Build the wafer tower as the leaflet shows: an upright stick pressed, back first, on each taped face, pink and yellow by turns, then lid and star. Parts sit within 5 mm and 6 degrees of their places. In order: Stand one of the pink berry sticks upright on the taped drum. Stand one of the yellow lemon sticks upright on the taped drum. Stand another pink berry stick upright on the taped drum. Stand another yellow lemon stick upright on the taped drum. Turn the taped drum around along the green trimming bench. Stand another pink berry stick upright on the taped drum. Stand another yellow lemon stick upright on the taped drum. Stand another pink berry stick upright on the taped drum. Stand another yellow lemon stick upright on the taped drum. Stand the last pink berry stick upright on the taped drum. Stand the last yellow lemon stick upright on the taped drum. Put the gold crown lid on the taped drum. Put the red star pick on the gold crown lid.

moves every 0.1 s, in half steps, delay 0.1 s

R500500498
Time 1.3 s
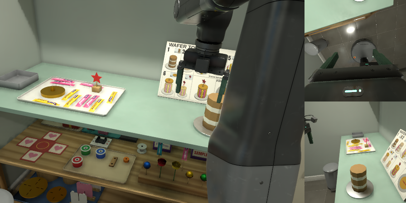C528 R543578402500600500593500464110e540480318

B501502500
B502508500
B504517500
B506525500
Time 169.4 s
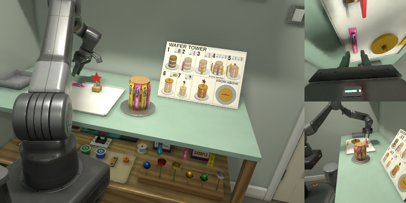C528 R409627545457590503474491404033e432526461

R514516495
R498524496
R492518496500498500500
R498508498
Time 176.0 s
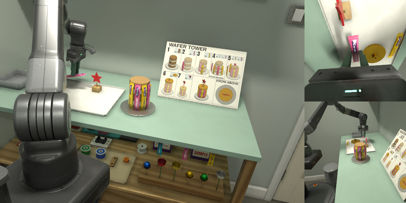C528 R413620530492600502479500402023e422514450

R537458444500496464500
R543458442500494464500
R547458440500494464500
R551462441502496462500
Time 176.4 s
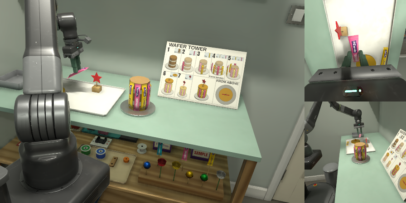C528 R423610517522597503484507402023e421504439

R555468443502496462500
R561474443500494464500
R567478443500494464500
R570488449498494462500
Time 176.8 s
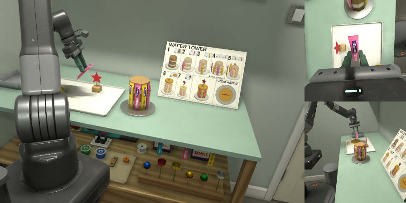C528 R435605506545589505490511401023e421498431

R570498455498494462500
R570504459498494464500
R574508460496494464500
R576514464494494464500
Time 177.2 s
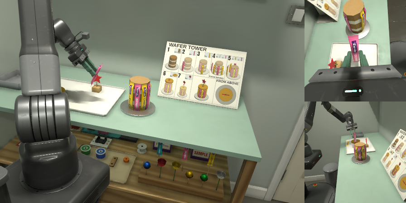C528 R451606497568573506498511401023e422498431

R575520468494492464500
R577528472494492466500
R579536478494490468500
R573540486493490472500
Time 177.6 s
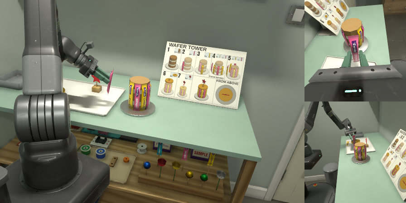C528 R468612492584554508506505400023e425504439

R562542495493490478500
R546538500495490484500
R534532500497492488500
R524518501
